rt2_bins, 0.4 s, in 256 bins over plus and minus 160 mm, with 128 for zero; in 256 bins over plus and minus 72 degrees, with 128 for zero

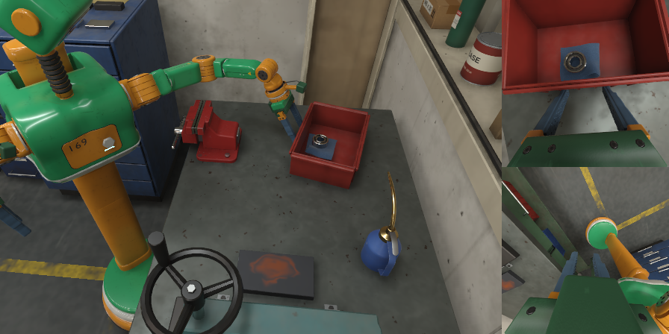R 261 -208 186, -2 14 -99, -98 -17 0, 30. L 313 553 55, 42 25 -87, 50 -87 0, 66. Camera 876 -102 771, -54 44 -72, 64 77 0

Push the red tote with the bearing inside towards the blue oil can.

0 128 128 128 128 128 128 161 154 147 128 129 126 128 46
